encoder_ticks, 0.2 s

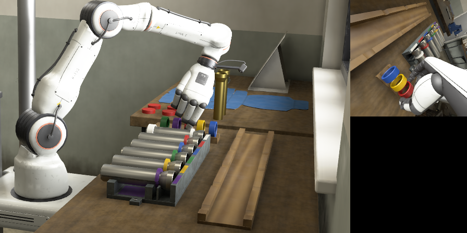R joints -45 23 80 -51 129 79, 409 354 41, -34 26 -91, 1 -96 -28, 33, tips 21 27 176, 22 102 178, 9 61 105, -14 57 93, -30 55 85. Torso joints 342. Camera 750 -1450 495, -20 95 -23, 97 22 5
1537,2315,2964,1469,3515,2947,33,21,27,176,22,102,178,9,61,105,-14,57,93,-30,55,85,342

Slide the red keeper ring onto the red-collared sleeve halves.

1537,2315,2964,1469,3515,2947,32,22,28,176,22,100,178,9,62,105,-14,57,93,-30,56,84,342
